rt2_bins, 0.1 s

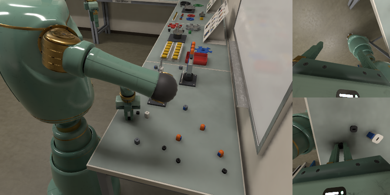R 278 -147 14, 0 1 -100, 92 -40 -1, 14. L 292 438 304, 0 0 -100, 0 -100 0, 110. Base. Camera 45 -850 711, 33 72 -61, 91 -42 0

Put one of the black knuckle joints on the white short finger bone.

0 129 129 137 128 128 128 254 128 128 128 128 128 128 0 128 128 128
